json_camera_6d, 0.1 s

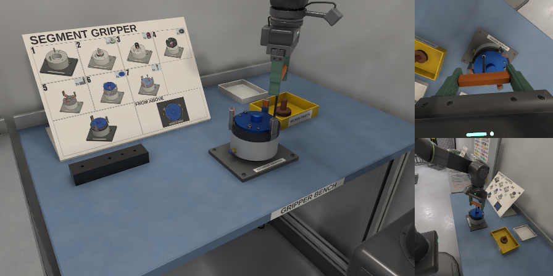R 154 -121 727, -1 86 51, -36 48 -80, 79. Base. Camera 459, 1 -86 -51
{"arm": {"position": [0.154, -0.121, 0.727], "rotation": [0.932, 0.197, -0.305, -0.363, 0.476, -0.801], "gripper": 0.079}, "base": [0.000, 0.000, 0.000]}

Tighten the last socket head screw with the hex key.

{"arm": {"position": [0.154, -0.120, 0.727], "rotation": [0.896, 0.232, -0.378, -0.443, 0.455, -0.773], "gripper": 0.070}, "base": [0.000, 0.000, 0.000]}
